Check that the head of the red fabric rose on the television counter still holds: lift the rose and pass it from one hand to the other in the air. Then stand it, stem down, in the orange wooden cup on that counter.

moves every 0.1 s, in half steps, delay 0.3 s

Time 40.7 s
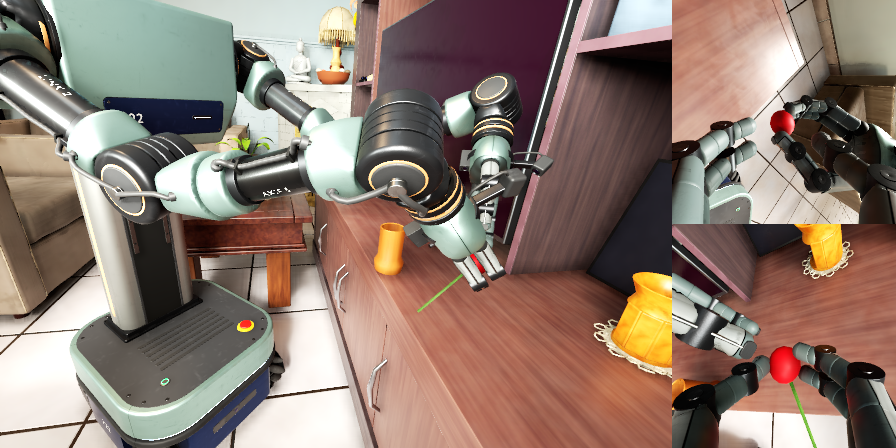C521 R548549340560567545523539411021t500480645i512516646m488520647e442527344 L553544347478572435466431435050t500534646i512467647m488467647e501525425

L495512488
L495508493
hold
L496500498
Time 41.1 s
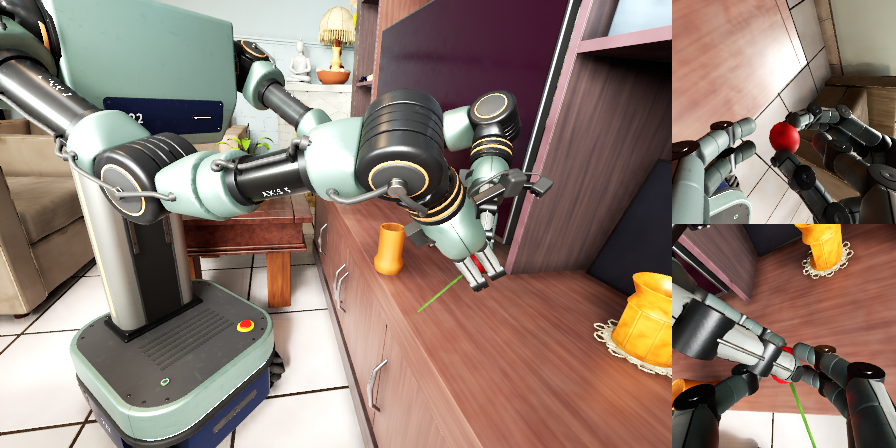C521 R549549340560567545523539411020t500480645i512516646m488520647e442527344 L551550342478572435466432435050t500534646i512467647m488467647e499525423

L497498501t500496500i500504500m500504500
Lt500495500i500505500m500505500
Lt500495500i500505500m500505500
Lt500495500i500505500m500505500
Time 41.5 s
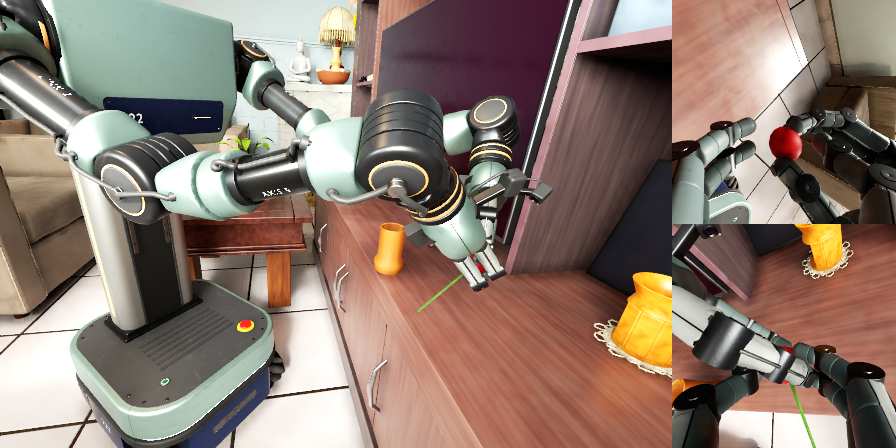C521 R548549340560567545523539411020t500480645i512515646m488520647e442527344 L551551341478572435466432435050t500534646i512467647m488467647e499525422

Lt500495500i500505500m500505500
Lt500495500i500505500m500505500
Lt500495500i500505500m500505500
Lt500495500i500505500m500505500
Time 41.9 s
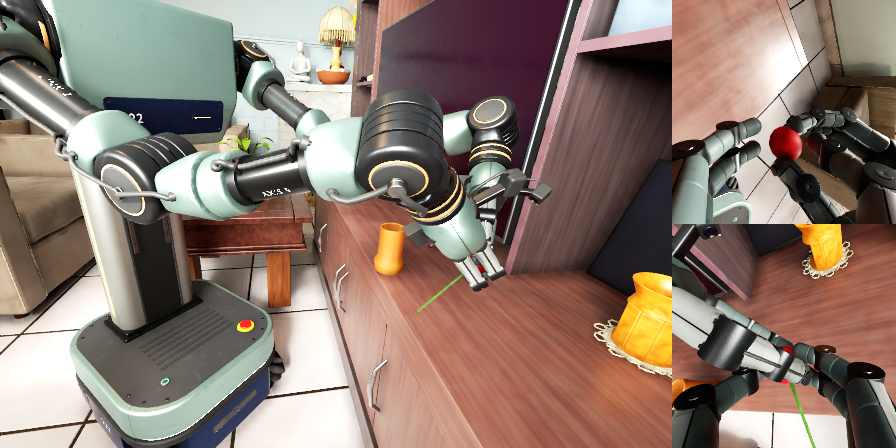C521 R548549340560567545523539411020t500481645i512515646m488520647e442527344 L551551341478572435466432435038t500528646i512473647m488473647e499525422

Lt500498500i500505500m500505500
Lt500501500i500505500m500505500
Lt500501500i500505500m500505500
Li500505500m500505500
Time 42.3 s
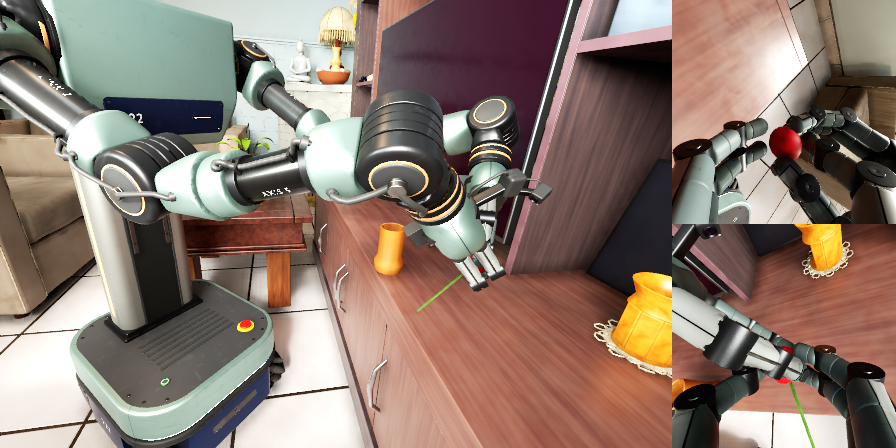C521 R548550340560567545523539411020t500481645i512515646m488520647e442527344 L551551341478572435466432435027t500523646i512479647m488479647e499525422

Li500505500m500500499
Li500505500m500499500
Lt500495499i500502499m500503499
Lt500492498i500503498m500506499
Lt500494498i500502498m500504499
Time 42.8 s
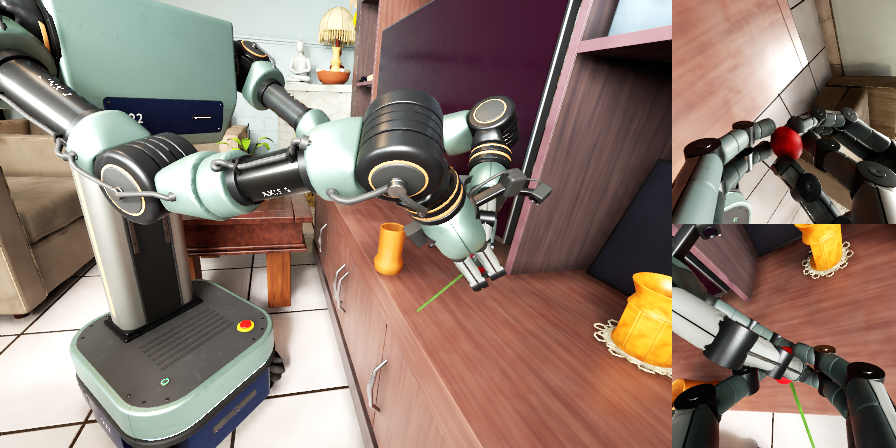C521 R548549340560567545523539411019t500481645i512515646m488520647e442527344 L551551341478573435466432435024t500524646i512485647m488482647e499525422

Li500503498m500504499
Lt500495498i500504498
Li500505499m500505499
hold
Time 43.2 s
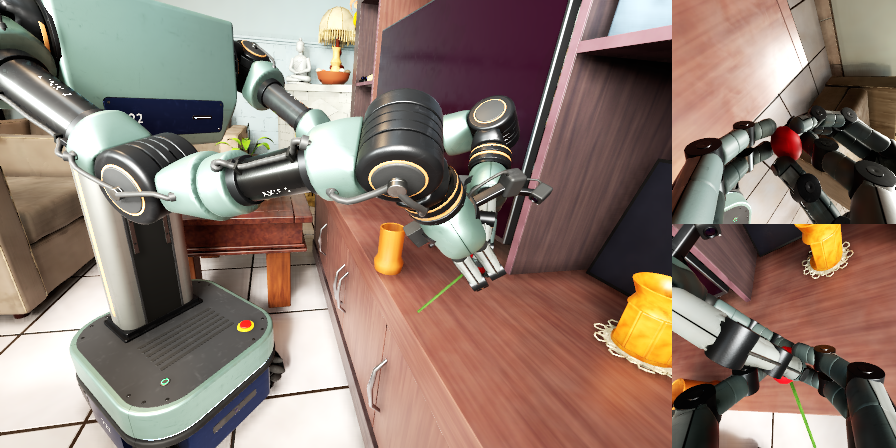C521 R548549340560567545523539411019t500481645i512515646m488520647e442527344 L551551341478573435466432435021t500522645i512485646m488484647e499525422

Lt500495499
L499494502
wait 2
Lt500494498i500505498m500505498
hold
Rt500502500i500499500m500498500
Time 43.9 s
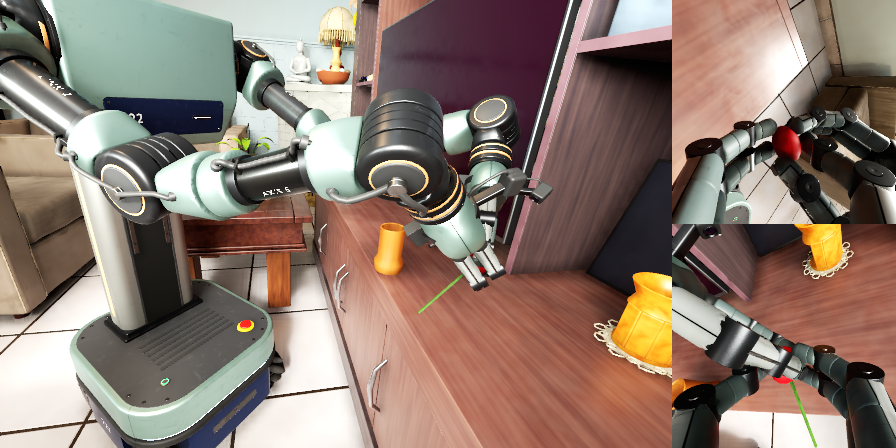C521 R549549340560567545523539411019t500481645i512515646m488520647e442527344 L551551341478573435466432435018t500521645i512486646m488485646e499525422

Rt500501500i500501500m500500501
Rt500499500i500502500m500502500
Rt500497500i500503500m500503500
Rt500496500i500504500m500504500
Rt500492500i500511501m500508500
Rt500485500i500516501m500511500
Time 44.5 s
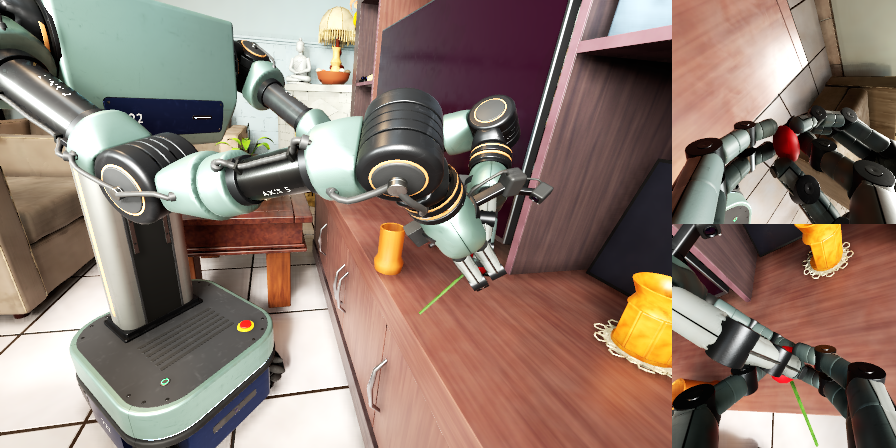C521 R548549340560567545523539411023t500478645i512516646m488521647e442527344 L551551341478573435466432435017t500520645i512486646m488486646e499525422

Rt500490500
hold
hold
hold
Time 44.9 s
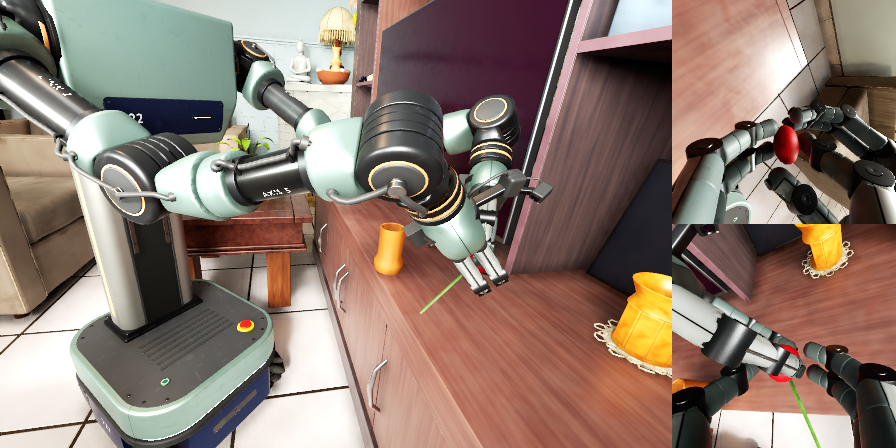C521 R548550340560567545523539411048t500466645i512530647m488531647e442527344 L551551341478572435466432435017t500520645i512487646m488486646e499525422

hold
R491490495i500501500
R478476486
R464464474
R453452461
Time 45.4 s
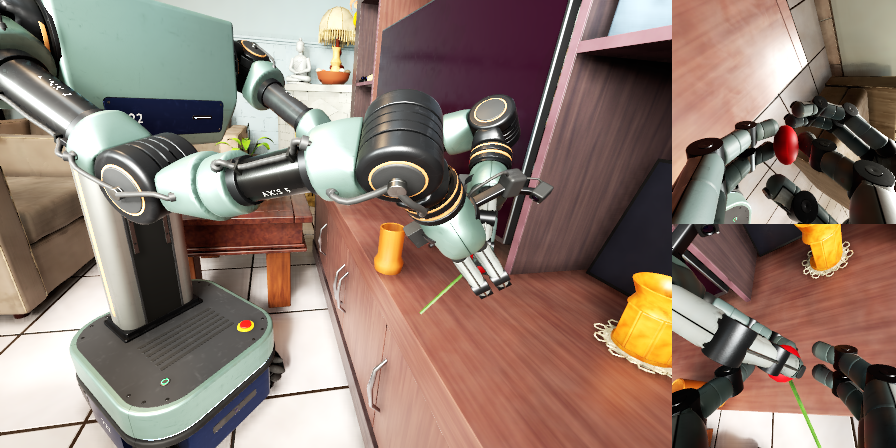C521 R548549339560567545523539411051t500465645i512533647m488533647e441527344 L551551341478572435466432435016t500520645i512487646m488486646e499525422

R443446454495502504500 L497492510500500496500
R441448450488506509500 L497480528499504488500
R444454452479510514500t500492500i500508500m500509500 L493472551498508478500
R454462459475512516500t500491500i500509500 L487468566499512472500
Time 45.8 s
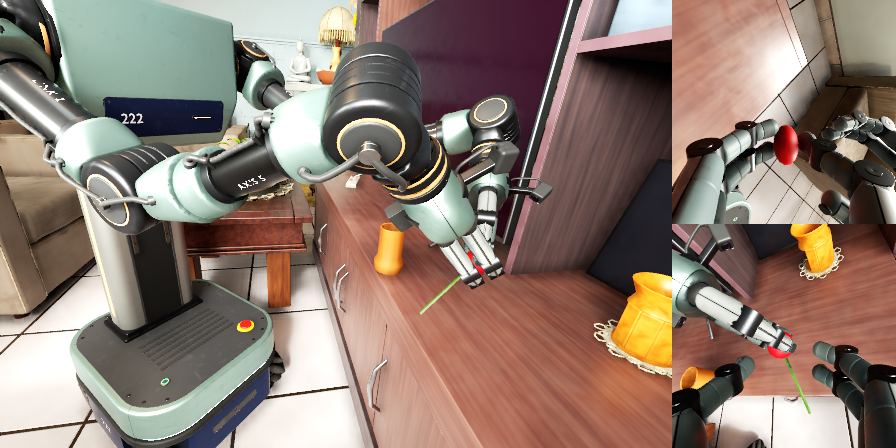C521 R539540331559568543521538410051t500465645i512534647m488533647e438530340 L551550342479573435465432435016t500520645i512487646m488486646e499526423

R463470464473512517500 L482470572498514470500i500504499m500505499
R470476468473512517500 L478470570497516467500t500494498m500506498
R475482475474512518500 L478474566500516466500i500505499
R477486479474512518500 L480474562502516467500t500493498m500506498
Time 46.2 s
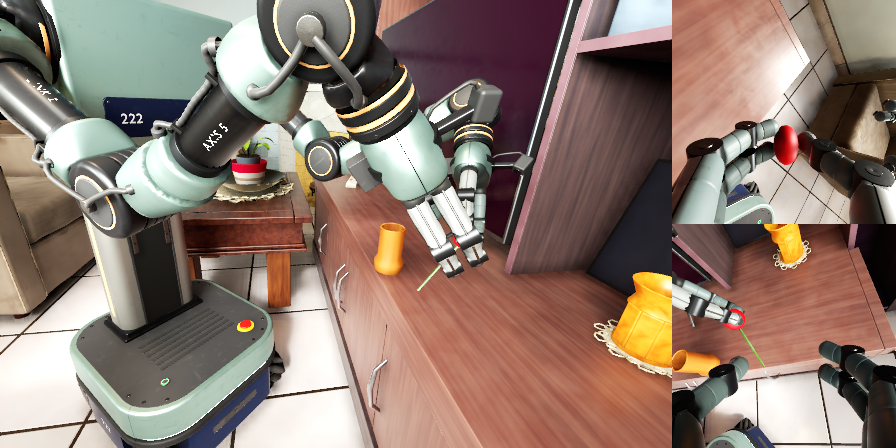C521 R528532321554580525510524403067t500457645i512541647m488541647e439529339 L549544355488575435448440440016t500520645i512487646m488486646e496535430

R481488481473512517500m500501500 L480474562502514467500
R483492484473512517500 L481472565502514467500i500505498
R489494492479512514500 L481472565502514467500
R493494496484508509500 L481472565503514465500
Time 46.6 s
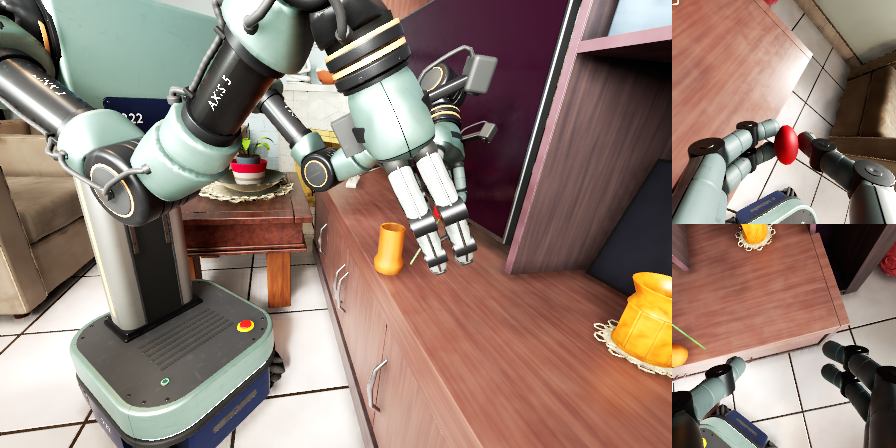C521 R523530315545589504499505400069t500456645i512542647m488542647e442526343 L545538369501577436428456446015t500520645i512488646m488487646e493543440

R496496498490504506500 L477470569505514466500
R498498499496502503500 L475470575505514469500
R498498499 L478476570505512473500
L483482557504508480500
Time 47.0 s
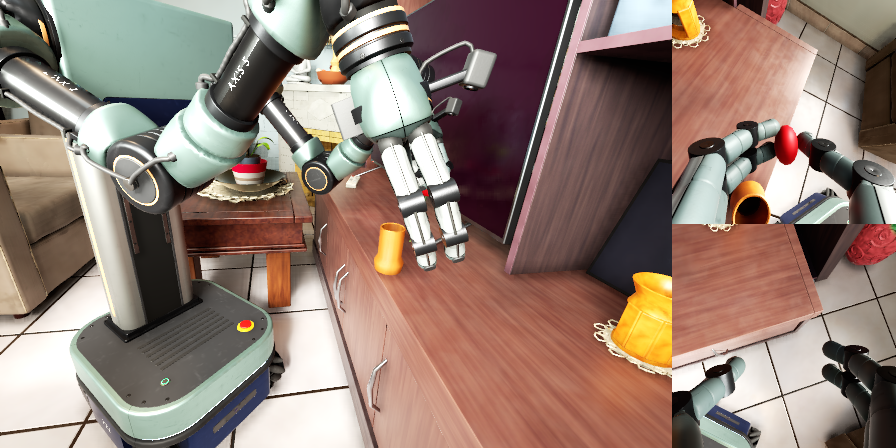C521 R522529314537592490493492401069t500456645i512542647m488543647e444524347 L541532384515576437414479454015t500519645i512488646m488487646e493547455

L488490535502506488500
hold
hold
hold
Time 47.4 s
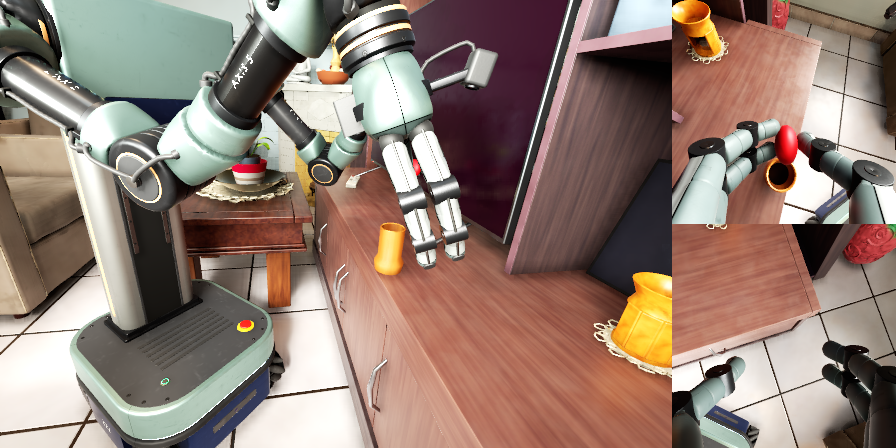C521 R522529314537592490493492401069t500456645i512542647m488543647e444524347 L538529396523575438409495459014t500519645i512488646m488487646e494544474

hold
L487502507506500501500
L476510510512498502500
L477532508516498504500
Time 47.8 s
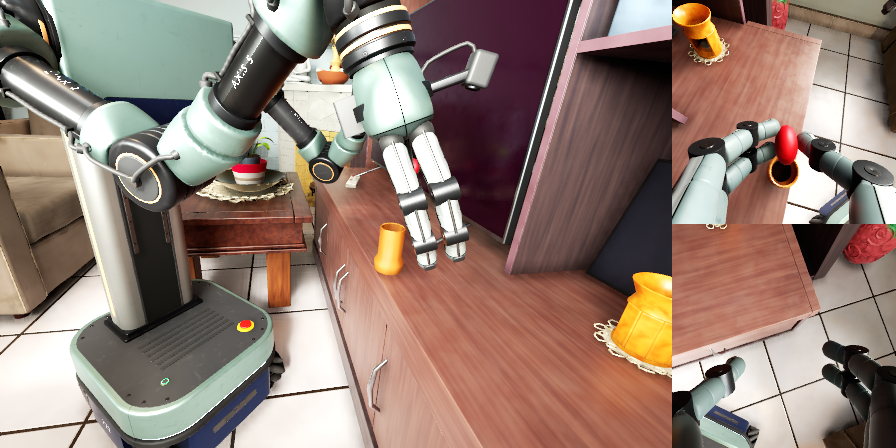C521 R522529313537592490493492401069t500456645i512542647m488543647e444524347 L538529396523575438409495460014t500519645i512488646m488487646e494544475

L486556504520500506500
L492572502518500505500
L494574499512500502500
L495568502508500502500
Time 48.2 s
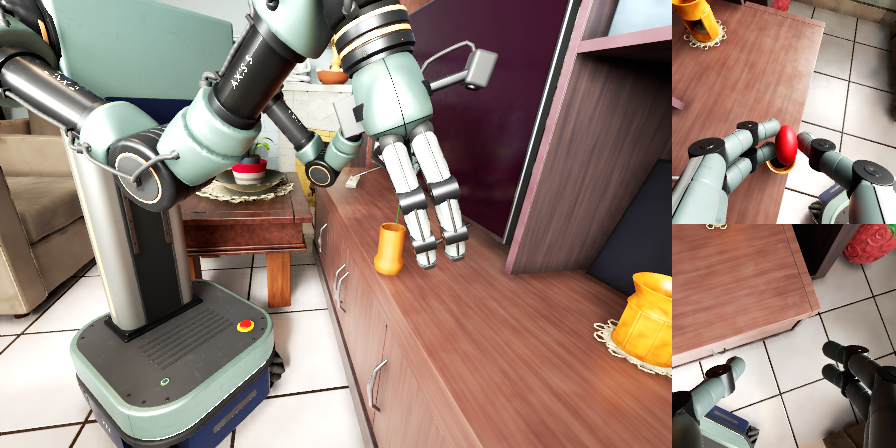C521 R522529314537592490493492401069t500456645i512542647m488543647e444524348 L534536398521582447409496459014t500519645i512488646m488487646e490549469

L495556502
L497542501502500501500
L498532499m500506498
L498520499
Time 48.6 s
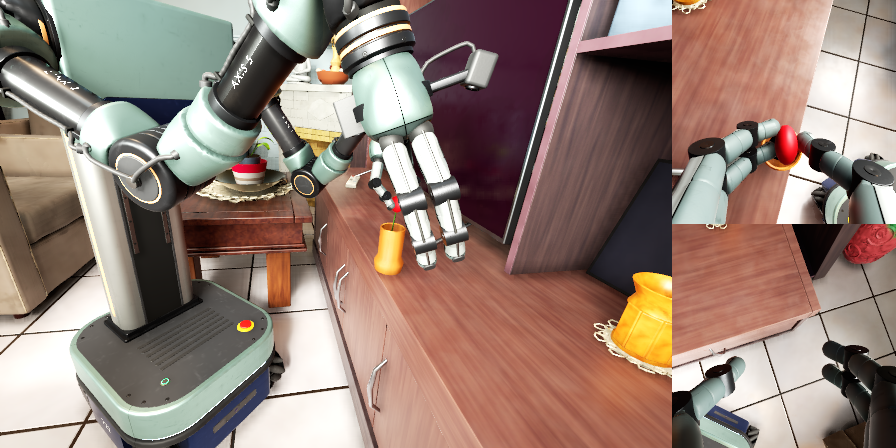C521 R522529314537592490493492401069t500456645i512542647m488543647e444524348 L533551398519586452409497458014t500519645i512488646m488487646e481555467

L497514501501500498500
L499506502
Lt500495499i500504499m500505498
Lt500498500i500501500m500502500
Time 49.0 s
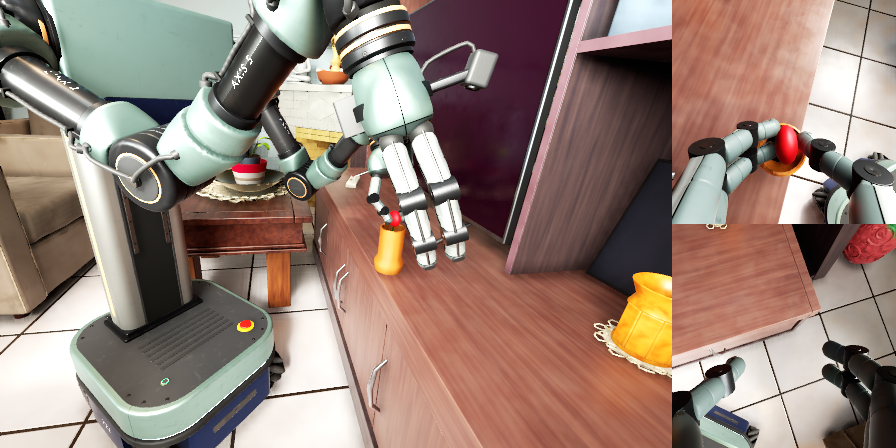C521 R522529313537592490493492401069t500456645i512542647m488543647e444524348 L533557398519586453409498458014t500519645i512488646m488488646e478557468

Lt500501500i500499500m500499500
Lt500502500i500498500m500498500
Lt500503500i500496500m500497500
Lt500504500i500495500m500496500
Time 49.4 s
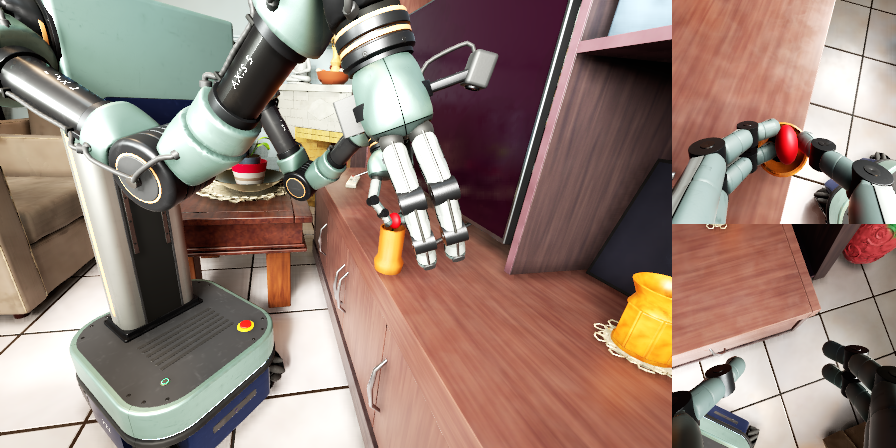C521 R522529313537592490493492401069t500456645i512542647m488543647e444524347 L533558398519586453409498459016t500520645i512488646m488487646e477557468

Lt500506500i500490500m500491500
Lt500504500i500491500m500491500
Lt500501500
hold
